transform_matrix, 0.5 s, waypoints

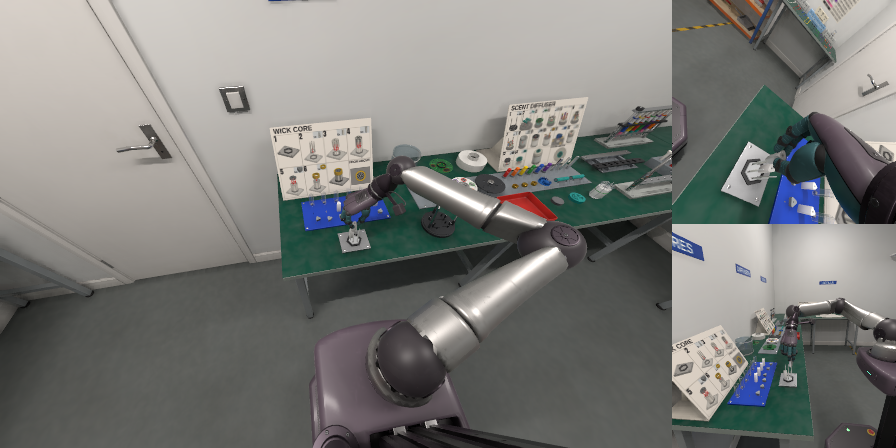R 476 8 920, 8 0 -100, -1 100 0, 8, tips 15 34 124, 24 55 126, 6 58 125, -10 40 64, -21 39 57. Base. Head -9 52. Camera 17 141 1517, 61 -9 -78, -15 -99 0
matrix: -0.997 -0.011 0.076 0.476 -0.011 1.000 0.000 0.008 -0.076 -0.001 -0.997 0.920; gripper: 0.008; thumb: 0.015 0.034 0.124; index: 0.024 0.055 0.126; middle: 0.006 0.058 0.125; ring: -0.010 0.040 0.064; little: -0.021 0.039 0.057
base: 0.000 0.000 0.000
head: -0.150 0.901

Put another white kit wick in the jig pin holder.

matrix: -0.996 -0.012 0.085 0.477 -0.011 1.000 0.005 0.008 -0.085 0.004 -0.996 0.909; gripper: 0.005; thumb: 0.015 0.036 0.124; index: 0.023 0.054 0.125
